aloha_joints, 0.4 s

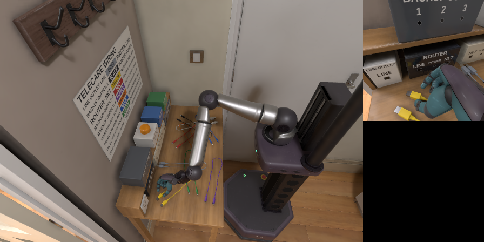R joints 9 81 54 95 37 -58 -16, 622 266 826, 34 49 -81, 82 -58 -1, 15, tips 15 26 124, 15 68 126, 6 44 74, -10 40 66, -21 39 60. Torso joints 727. Base. Camera 394 685 1845, 14 -67 -73, -99 -13 -6
[0.165, 1.422, 0.939, 1.651, 0.638, -1.019, -0.278, 0.16, 0.015, 0.026, 0.124, 0.015, 0.068, 0.126, 0.006, 0.044, 0.074, -0.010, 0.040, 0.066, -0.021, 0.039, 0.060, 0.727, 0.000, 0.000, 0.000]

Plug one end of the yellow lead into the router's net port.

[0.151, 1.438, 0.933, 1.626, 0.631, -1.013, -0.277, 0.16, 0.015, 0.026, 0.124, 0.015, 0.068, 0.125, 0.006, 0.043, 0.073, -0.010, 0.040, 0.066, -0.021, 0.039, 0.059, 0.727, 0.000, 0.000, 0.000]
